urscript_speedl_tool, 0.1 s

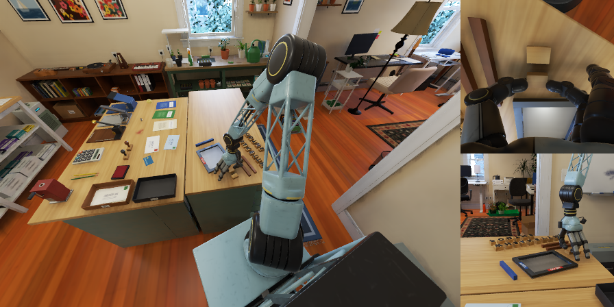R 5 824 612, -4 100 -3, -87 -5 -50, 32, tips 0 -29 158, 30 100 173, 0 26 160, -30 100 174. Camera 846, 0 74 68, 100 0 0

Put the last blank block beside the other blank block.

speedl(in_tool([-0.002, -0.003, 0.016, 0.00, 0.00, 0.00]), a=5)
rq_move(227)
set_thumb([0.000, 0.000, 0.000])
set_index([0.000, 0.000, 0.000])
set_middle([0.000, 0.000, 0.000])
set_ring([0.000, 0.000, 0.000])
